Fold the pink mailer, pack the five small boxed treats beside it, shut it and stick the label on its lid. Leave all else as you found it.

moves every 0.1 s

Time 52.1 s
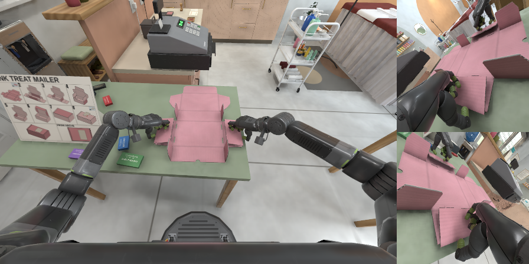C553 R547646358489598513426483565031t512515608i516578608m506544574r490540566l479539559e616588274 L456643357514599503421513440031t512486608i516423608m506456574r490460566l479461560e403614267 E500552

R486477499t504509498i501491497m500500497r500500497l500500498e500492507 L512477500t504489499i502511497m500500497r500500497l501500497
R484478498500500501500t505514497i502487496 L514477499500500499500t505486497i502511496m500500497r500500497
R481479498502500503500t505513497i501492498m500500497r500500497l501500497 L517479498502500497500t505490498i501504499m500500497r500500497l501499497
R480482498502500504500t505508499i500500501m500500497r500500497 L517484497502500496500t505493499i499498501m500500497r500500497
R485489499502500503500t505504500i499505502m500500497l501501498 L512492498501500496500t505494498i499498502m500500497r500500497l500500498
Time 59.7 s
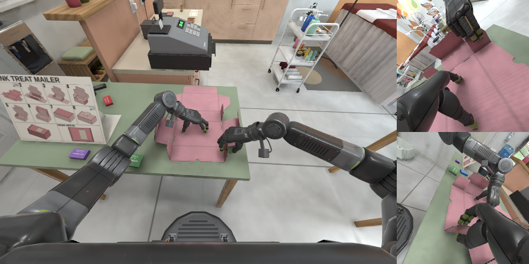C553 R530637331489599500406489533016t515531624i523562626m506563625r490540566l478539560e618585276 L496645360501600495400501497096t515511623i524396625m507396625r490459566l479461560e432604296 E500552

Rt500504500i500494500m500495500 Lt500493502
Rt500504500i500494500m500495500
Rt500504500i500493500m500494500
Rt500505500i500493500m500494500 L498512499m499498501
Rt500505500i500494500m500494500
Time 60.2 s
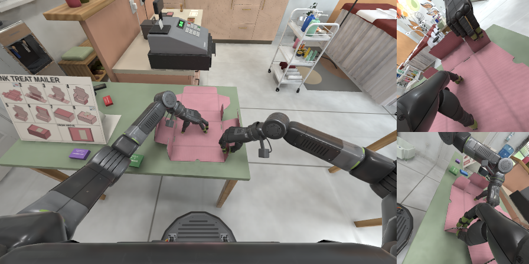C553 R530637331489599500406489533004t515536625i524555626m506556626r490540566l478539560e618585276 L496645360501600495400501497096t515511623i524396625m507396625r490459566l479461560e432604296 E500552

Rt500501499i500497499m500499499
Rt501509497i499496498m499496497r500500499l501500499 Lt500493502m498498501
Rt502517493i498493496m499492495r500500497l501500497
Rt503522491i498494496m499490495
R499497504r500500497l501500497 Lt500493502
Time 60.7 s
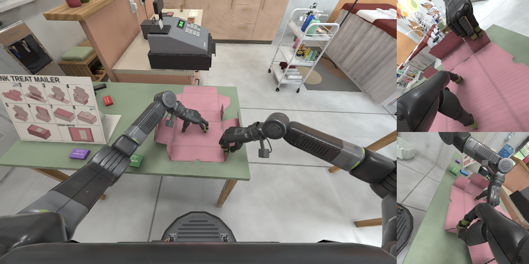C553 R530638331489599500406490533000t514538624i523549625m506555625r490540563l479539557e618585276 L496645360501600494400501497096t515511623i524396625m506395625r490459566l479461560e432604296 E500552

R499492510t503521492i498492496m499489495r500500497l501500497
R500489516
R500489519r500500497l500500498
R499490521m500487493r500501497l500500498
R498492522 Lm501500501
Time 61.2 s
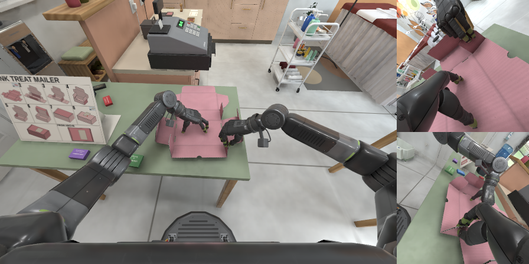C553 R530634338489599499406490533000t514539624i523549625m507555626r490540559l479539553e615584279 L496645360501600495400500496096t515509624i524396625m503394625r490459566l479461560e432604296 E500552

R498495523r500501498l500501498
R498499523e491499512 Lm502501501
R499503524e490499512 Lm503502501
R499506524r499501499l500501499 Lt501496501
R500508523 Lt501496501m504503501
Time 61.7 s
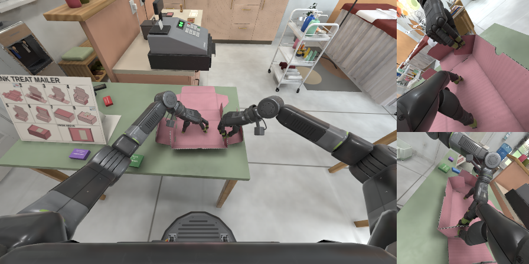C553 R529634349489599500406489533000t513539624i523549625m508555626r490542557l478541551e610584285 L496646361501600495400500496096t515509624i524396625m503393625r490459566l479461560e432604297 E500552

R500510521
R500513519t506519493i498493497m497487493r500501499l500501499 Lt501496501m505504501
R500516516
R499515511 Lt500496501m505505501
Lt500496501m505505501
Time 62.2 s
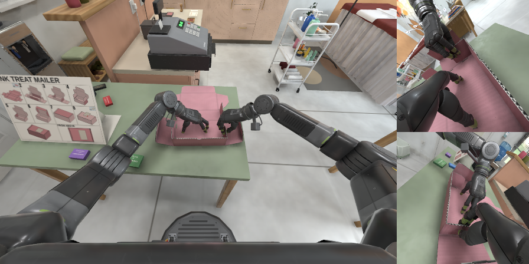C553 R529638356489599500406489533000t512539623i523549625m505555626r490543556l478542551e605586289 L496646361500600495400500496096t516510624i524396625m505394625r490459566l479461560e432604296 E500552

Lt500496501m505505501
R499505499t508519492m500486492r500501500 Lm505505501
hold
R499504499t506515495i499495498m500489494 Lm504506501
R499501499t502505499i500498499m499496498r500499500
R499496498t500499500i500501500m499500500
R499481499t500499500m499501500 Lm502506502
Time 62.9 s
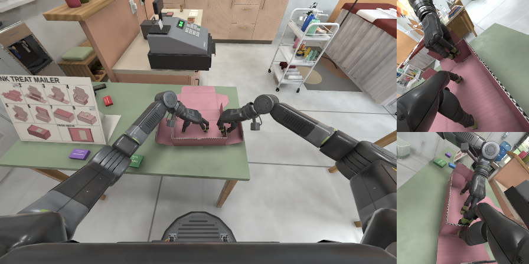C553 R529638356489599500406489533000t512538624i523549625m505556626r490542556l478542550e605586289 L496646360500600495400500496096t515511623i524396625m508395624r490459566l479461560e432604296 E500552

R499467503t500499500i500502500m500502500 Lt499496501
R499463515502499499500t500499500i500503500m500503500 Lt499495501m501506502
R499469527503498498500t500495500i500508500m500506500r500500501l500499501
R499481542504497498500t501489500i500514501m500510499r500499502l500499503 Lm501506502
R499494552504497498500t502488500i500514500m501510499r500498506l501497504 Lm501507502
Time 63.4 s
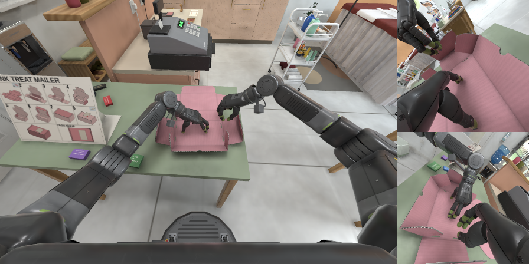C553 R529623366490599504405490531013t512532624i523558625m505562626r490542557l478541552e601580295 L496646360501600495400500496096t515511623i524396625m508395625r490459566l479461560e432604296 E500552

R501500558505497498500t502492500i500511500r500499505l501498505e460490531 Lm500507502
R502500557506496497500l501499503e456486530
R502508551506497497500r500500502l500500502e453488527 Lt500494501
R499519540505497498500r500500502l500500502
R499531524r500500502 Lt500495501m500507502
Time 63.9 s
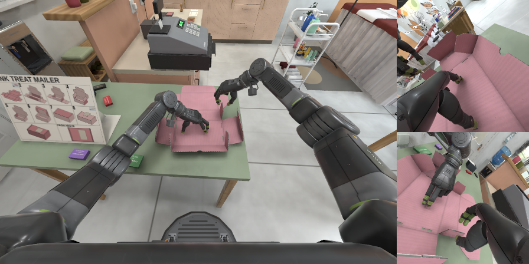C553 R530626392493599511403491524030t514524624i523569625m506569625r490541563l478539557e578575309 L496645360501600495400501497096t515511623i524396625m507395625r490459566l479461560e432604296 E500552

R499535510r500500502l501500502
R500527501r500500502
Rl500500502 Lt499495501m499508502
Rr500500501l500500501
R500500500500500499500
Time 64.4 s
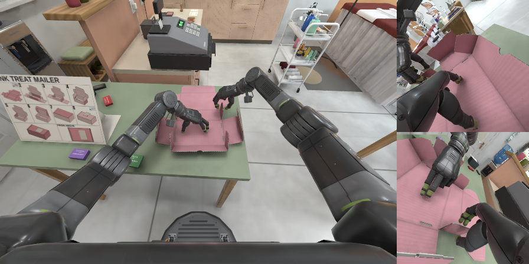C553 R530636395493599512403491523030t514524624i523569625m506569625r490541565l479539559e571578310 L496645360501600495400501497096t515511623i524396625m507395625r490459566l479461560e432604296 E500552

hold
Lm500509502
hold
Rt501504501i500497501m500495500
hold
Rt501504500i500496500m500495500
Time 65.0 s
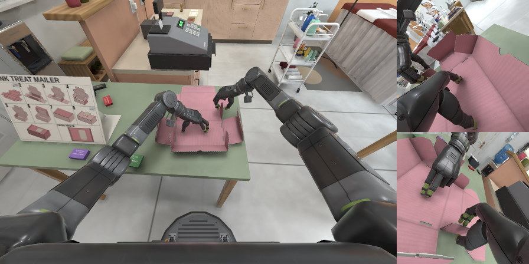C553 R530636395494599512403492523026t515526624i523567626m506567625r490541566l479539559e571578310 L496645360501600494400501497096t515511623i524396625m507395625r490459566l479461560e432604296 E500552

Rt500506500i500494500m500495500
Ri500494500m500495500
Rt500505500i500494500m500495500 Lt500495501m499510502
Rt500505500i500494500m500495500
Rt500505500i500494500m500495500
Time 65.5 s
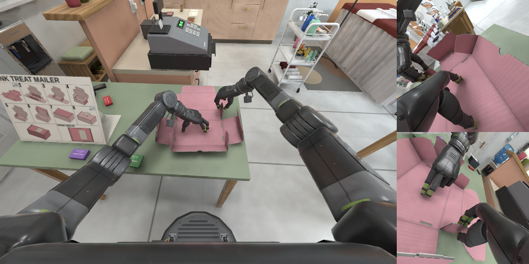C553 R530636395494599512403491523010t515534625i523558626m506558626r490541566l479539559e571578310 L496645360501600494400501497096t515511623i524396625m506395625r490459566l479461560e432604296 E500552

Rt500505500i500494500m500494500
Rt500505500i500494500m500494500
Rt500506498i500496498m500497498 Lm500511501
Rt502518493i498492496m499492495r500500498l500501498
Rt504529486i497489493m499487491r500500497l501500497
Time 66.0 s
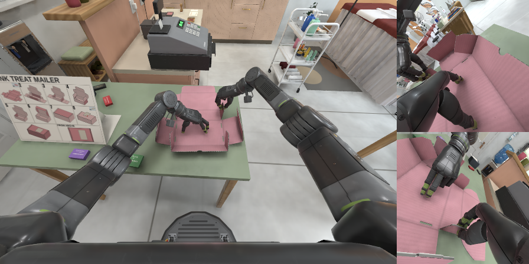C553 R530636395494599512403492523000t515538624i523551625m506555626r490541565l479539559e571578310 L496645360501600494400501497096t515511623i524396625m506395625r490459566l479461560e432604296 E500552

Rt504531485i497487494m499485491l501500497
R499496497i497487494m499484491r500500497l501501497
R499492491r500500497l501500498
R500490485500500499500l500500498 Lt500495501m499511502
R500490481500501498500t507530485r500500497l500500498
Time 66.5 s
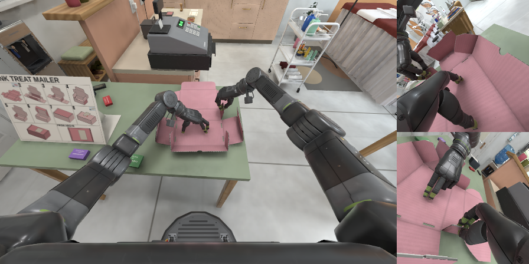C553 R530635392495599512403492523000t512539624i523549624m502555625r490541561l479539555e577579308 L496645360501600494400500497096t515511623i524396625m507395625r490459566l479461560e432604296 E500552

R500492479
R499493479499500499500r500501497l500501498
R498495478 Lm497511503
R497497477499500499500e521500490
R498501476r499501499l500501499 Lm496509503
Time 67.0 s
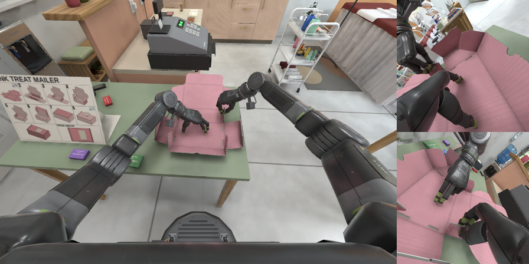C553 R531633382497599513403494524000t512539624i523550625m502553624r491541557l479540552e589582302 L496645359501600494400501498096t516510623i524396625m508397625r490459566l479461560e432604296 E500552

R498504475498500499500 Lm496509502
R498508476497500498500 Lm495509502
R498512477t510530485i497486493r500501499l500501499
R499516479 Lm496508502
R499520480497500498500 Lm496508501
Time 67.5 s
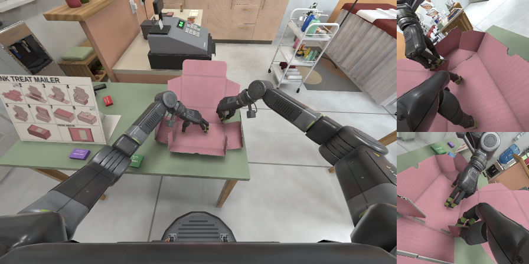C553 R530635372499599513403496524000t511539624i527549624m503552623r490543556l478542551e596583298 L496645360501600494400501498096t515510623i524396625m506397626r490459566l479461560e432604297 E500552

R499519485t511531484i492486492m502487494 Lm497507501
R499516492
Rt511530485i492483491m500488494
Lm498506502
R500507500
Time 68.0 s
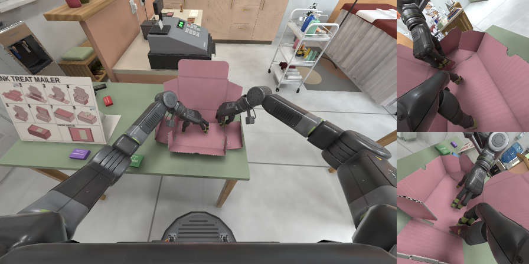C553 R530638368500599511403497524000t511541623i523551625m502553624r490543556l478542551e598585297 L496645360501600494400501498096t514510623i524396625m505397626r490459566l479461560e432604297 E500552

Ri496483491m503486493 Lm498506501
R502508501 Lm498506501
R501510498 Lm498505501
R499513494t512529485m500487494
R498514493 Lt501497501
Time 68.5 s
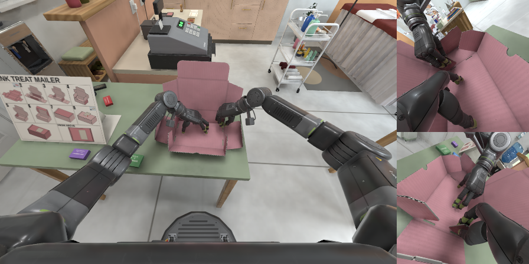C553 R530639367500599511403498524000t513540623i523551625m507553624r490543556l478542551e598585296 L496645360501600494400500498096t515510623i524396625m506397625r490459566l479461560e432604297 E500552

R498513493
R499512495i496482491m496489495
R499511497 Lm498504502
R499509499 Lm498503502
Rm500487493
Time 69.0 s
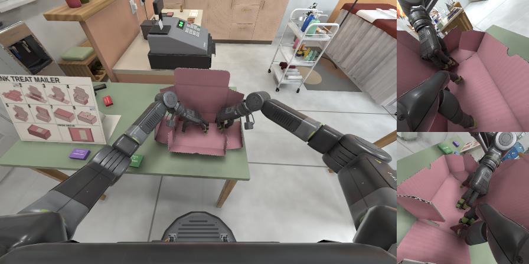C553 R529642366500599512403497524000t514540623i523552625m504553624r490543556l478542551e598586295 L496645360501600494400501498096t515510623i524396625m506397625r490459566l479461560e432604297 E500552

Lt501497500m498503501
hold
Lt501496501
R501509499 L496505500498499501500t500489502i500506500m500507500
R501511499 L496493500497498500500t500484502i500511500m500512500
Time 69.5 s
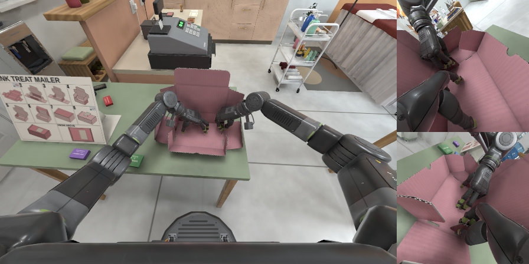C553 R529642365500599512403497524000t513540623i523552625m501552624r490543556l478542551e598587295 L496645360500600494400500498096t514509623i524398626m506396625r490459566l479461560e432604297 E500552

R501513499 L496476500496497499500t501483501i500511500
R502515499t505529485i497485493 L498457499496496498500t500488500i500511500m500511500
L497447498496496498500t500490500i500512500m500512500
R504516498 L495445497495496498500t500489500i500512500m500512500
R504517499 L488450494494496498500t500489500i500511500m500512500
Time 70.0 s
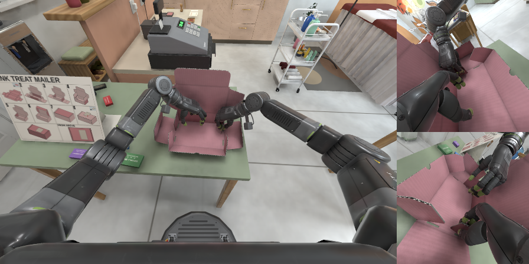C553 R528642366500599512403497524000t513540623i522552625m502552624r490543555l478542550e599587294 L494625359503599487400502492054t515487625i524418625m506417625r490459566l479461560e429599300 E500552

L480457489494496498500t500491500i500512500m500512500
R504518499 L470474482494496498500t500495500i500508500m500508500
L461491477495496499500t501489498i500506499m500506499r500500499l500500499
L456503474495496499500t500500499i500502500m500502500r500501500l501500500
L456506474495496498500t500501500
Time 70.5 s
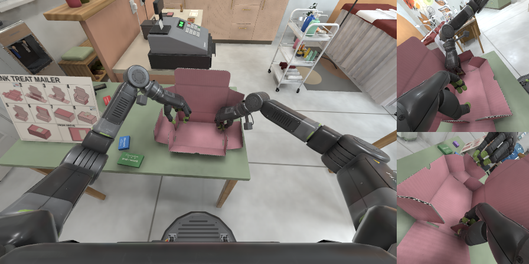C553 R528642366500599512403497524000t513540623i522552625m502552623r490543555l478542550e599587295 L479614349508598480401504484029t515474623i524430625m506430625r490459565l479461559e416600294 E500552

L467505481t500491498i499506499m500506498r500500499l500500499
L485503492497499500500t500500501i500502500m500502500r500500501l500501500
L498501500498500500500t500496500i500503500m500503500r501500500l500501500
Lt501488497i500507499m500507499r500500498l500500498
R505519499 Lt500502500i500499500m500499500r500500501l500499500
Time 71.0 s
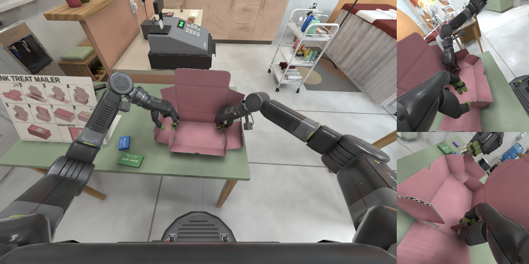C553 R528642366500599512403497524000t513540623i522552625m502552623r490543555l478542550e599587295 L470615343510597476402505481020t515470623i523435625m506435624r490460565l479461559e409603288 E500552

Lm500497501r500500501
R505518498498500499500 Lt499509502
L501501503
L502502504
L502502504
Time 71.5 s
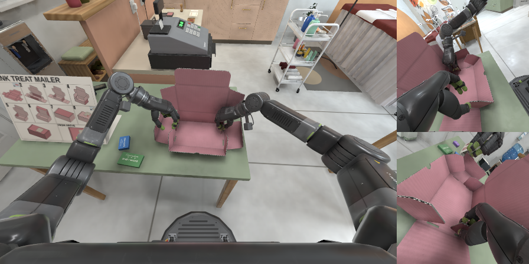C553 R528642366500599512403497524000t513540623i522552625m502552623r490543555l478542550e599587294 L470615344510597476402505481028t515475624i523432625m506432625r490460566l478461559e409603289 E500552

hold
hold
hold
L500514501
L499527501
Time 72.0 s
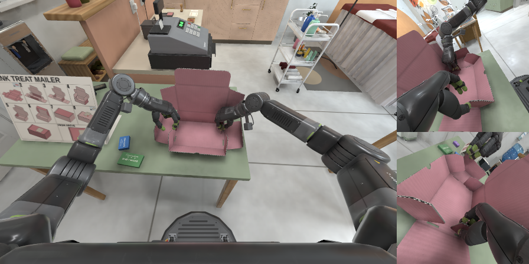C553 R528642366500599512403497524000t513540623i522552625m502552623r490543555l478542550e599587294 L470619344510597476402505481028t515475624i523432625m506432625r490460566l478461559e409603288 E500552

L499534501
L499529502
L500519501
hold
hold
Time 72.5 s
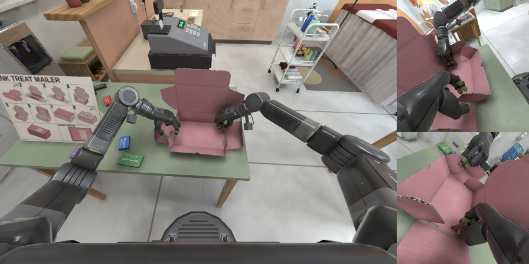C553 R529642366500599512403497524000t513540623i522552625m502552623r490543555l478542550e599587294 L470628344510597476402505481028t515475624i523432625m506432625r490460566l478461559e410607285 E500552

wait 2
Lt500497500i500502500m500503500
Lt500495500i500504500m500505500
Lt500495500m500505500
Lt500496500i500504500m500505500
Lt500496500i500504500m500505500
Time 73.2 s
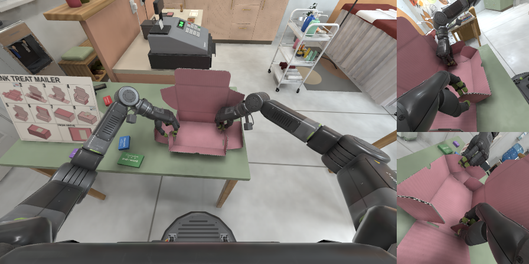C553 R529642366500599512403497524000t513540623i522552625m502552623r490543555l478542550e599587294 L470628344510597476402505481017t515469624i523437625m506438626r490460566l478461559e410607285 E500552

Li500504500m500505500
Lt500496500i500504500m500505500
Lt500496500i500504500m500505500
Lt500496500i500504500m500505500
Lt500496500i500505500m500506500
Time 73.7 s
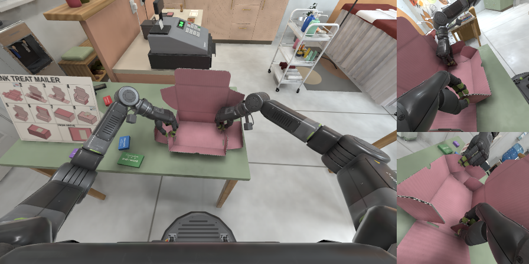C553 R528642366500599512403497524000t513540623i522552625m502552623r490543555l478542550e599587294 L470628344510597476402505481005t515464624i523443625m506445626r490460566l478461559e410607285 E500552

Lt500499500i500505500m500502499
Lt500501500i500505500m500500499
L501501503t500495498i500501499m500504498
L502504509t501487496i499503498m500508497r500500498l501500499
L504507516500500501500t502480492i498506496m499511495r500500497l501500497
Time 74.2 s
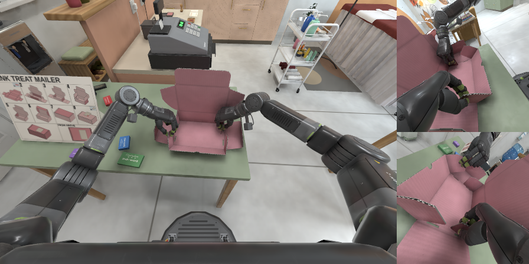C553 R529642366500599513403497524000t513540623i522552625m502552623r490543555l478542550e599587295 L470629346510597476402505481000t515462624i523449624m507447626r490460565l479460559e410606285 E500552

L505509519t502479492i498507497m499512494
R504519499 L505511519500500502500r500500497
L504514518m498513493r500500497l500500498
L504516518l500500498
L503518517500500501500m498514492r500500497l500499498
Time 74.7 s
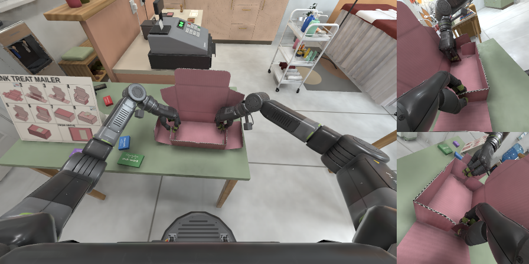C553 R528642366500599513403497524000t513540623i521552625m502551623r490543555l478542550e598587295 L471634354508597475402503481000t513461623i522450624m505446626r490460561l479460555e416604292 E500552

L504518514500500502500
L503513509t505482493r500499497l500499498
hold
L499505502500499500500
Lm496515492r499499499l500499498
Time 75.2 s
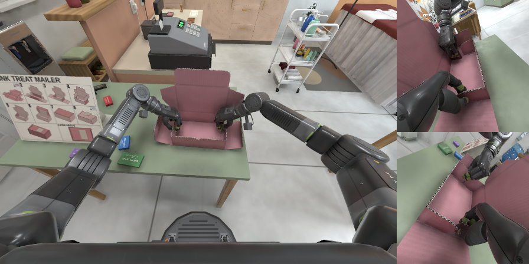C553 R528642366500599513403497524000t513540623i522552625m502551623r490543555l478542550e598587295 L473637357507597476402502482000t514461623i522450624m509446626r490459558l478459553e419603294 E500552

hold
L499506503t506474489i498509496m498519489r500499499
L500509503t508470486m504517490r500499499
L500511503i499508496r500499499
L499513502i499509495m500519488
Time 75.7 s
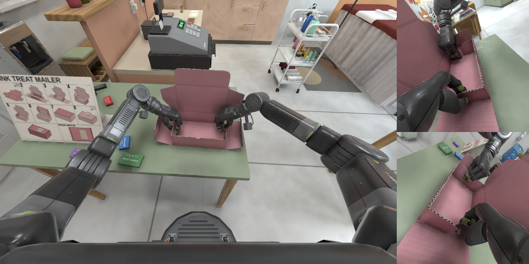C553 R528642367500599513403497524000t513540623i521552625m502552623r490543555l478542550e598587295 L473638358507597477402503482000t513461623i522451623m506446626r490458555l478458551e419603294 E500552

L498514502t506471486m499518490r500499500
R504520499 L497515502
L497516502
hold
hold
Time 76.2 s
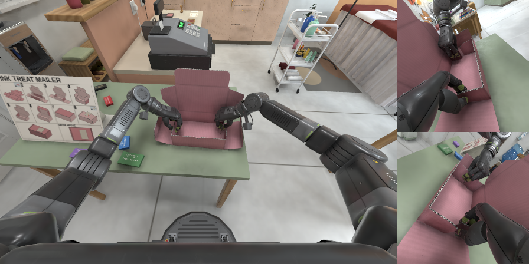C552 R528642367500599513403497524000t513540623i521552625m502552623r490543555l478542550e598587296 L473638359508597479402504482000t513460623i523450623m508446627r490457555l478458550e419603294 E500552

L497516502
R504515498t503515494i499492497m503494497 L497517502
R503505498497500498500t499500500i500499500m500499500
R501490498t500499500i500501500m499501500
R499470500t501499500i500502500m499501500
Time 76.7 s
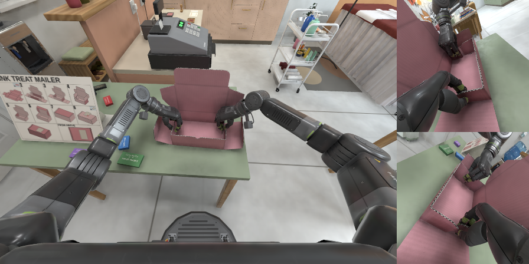C553 R529640365501599511403499524001t512537624i522553625m501554624r490543556l478542550e598586295 L473638358508598479402504482000t514460623i523451623m508446627r490457555l478458550e418603293 E500552

R500453501t501499499m499501499
R503449498500501501500t501498500i500504500m500502500 L497516498
R509458494501504503500t501491500i501510500m500510500r500500503l500499501e520482493
R516469491503509507500t502486501i501514500m503517501r500499504l501498505
R522481487504512511500t502482501i501516500m502519501r500498507l501497505
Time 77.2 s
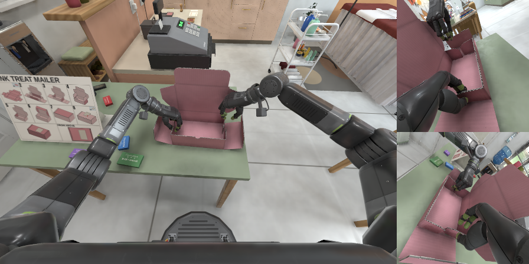C553 R533618361496599514405491532024t514527624i522566625m502567625r490542559l478540553e607578292 L473638358508598479402504482000t513460623i523451623m508446627r490457555l478458550e418603293 E500552

R526488483505513512500t501485501i501516500m504516501r500499504l501498506
R529492483505514512500r500501503l500500503
R530495486505514512500i501506500m503504500r500500502l500500503
R531499490505513512500r500500502
R532502492504513512500
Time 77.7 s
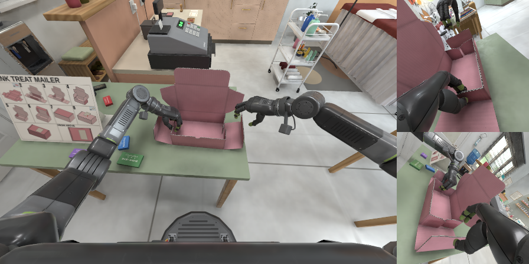C553 R547615354481595525418470549049t515515625i524579625m506579625r490541564l478539559e624576271 L473638358508598479402504482000t513460623i523451623m508446627r490457555l478458550e418603293 E500552

R531504494504513512500r500499501
R531505494505514512500r500499501l500500501 L496517499
R527509495505514512500
R521516495505514512500r500499501
R515523497505514511500
